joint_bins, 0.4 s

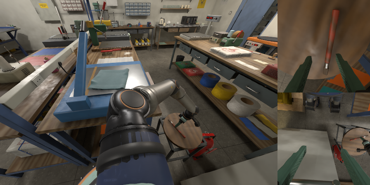R joints 131 6 -92 83 -50 97 -102, 346 27 1166, 0 0 -100, 0 100 0, 80. L joints 70 40 -123 54 98 -52 140, 448 419 637, -10 14 -99, -84 -54 1, 55. Torso joints 325. Camera 54 82 1351, 13 73 -67, 99 -17 0

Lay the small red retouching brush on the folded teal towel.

128 128 128 128 128 128 128 255 130 129 125 142 116 133 125 176 128
